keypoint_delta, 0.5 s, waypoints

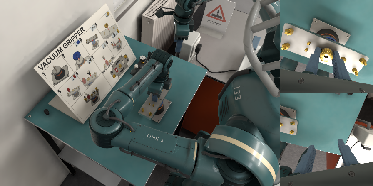R 158 689 713, 0 100 0, 3 0 100, 50. L 73 795 534, -1 100 0, 33 0 94, 27. Base. Camera 892, 1 82 57, 100 -1 0

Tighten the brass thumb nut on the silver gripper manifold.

R500499500 L499500500508500491497499506 B499500500
